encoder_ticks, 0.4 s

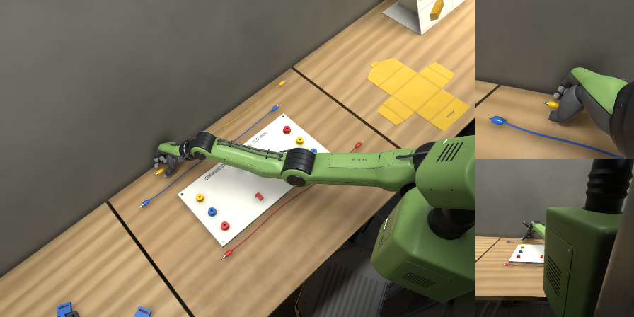R joints 62 -9 33 -45 42, 811 -3 19, 27 51 -82, 91 -42 4, 21, tips 10 24 125, 14 72 126, 6 46 77, -10 40 66. Torso joints 554. Base. Camera 258 398 1104, 27 -43 -86, -90 -43 -6
2755,1941,2422,1539,2531,21,10,24,125,14,72,126,6,46,77,-10,40,66,554,0,0,2048

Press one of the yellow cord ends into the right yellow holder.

2770,1943,2418,1527,2524,36,12,15,125,12,81,125,6,50,80,-10,40,67,554,0,0,2048
